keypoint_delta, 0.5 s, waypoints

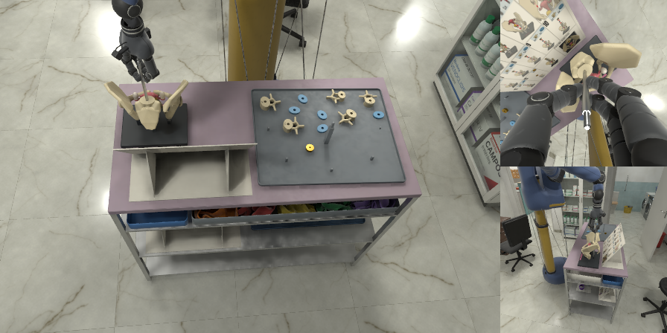R -267 976 888, 0 100 0, -78 0 63, 0, tips 0 -10 176, 15 13 179, -15 4 175. Base. Camera 2159, 5 86 51, 100 -6 0

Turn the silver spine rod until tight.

R501499493483500492517500507t500512494i500485494m500495498 B500500500
